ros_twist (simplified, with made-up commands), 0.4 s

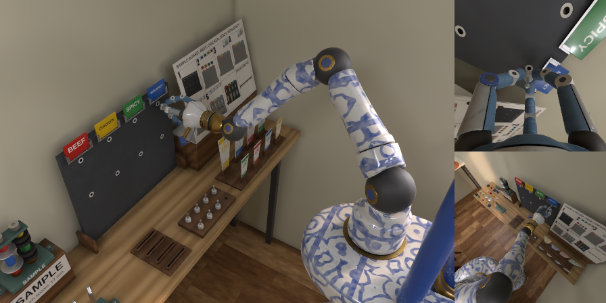R 765 -62 325, 100 -4 -6, 6 0 100, 12, tips 0 -18 145, 11 5 146, -11 6 145. Base. Camera 38 791 1088, 39 -65 -65, -86 -51 0

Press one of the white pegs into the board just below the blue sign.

twist: {linear: {x: 0.019, y: -0.002, z: -0.003}, angular: {x: 0.00, y: 0.00, z: 0.06}}
gripper: {position: 0.000}
thumb: {thumb_x: 0.000, thumb_y: 0.000, thumb_z: 0.000}
index: {index_x: 0.000, index_y: 0.000, index_z: 0.000}
middle: {middle_x: 0.000, middle_y: 0.000, middle_z: 0.000}
cmd_vel: {linear: {x: 0.000, y: 0.000}, angular: {z: 0.000}}
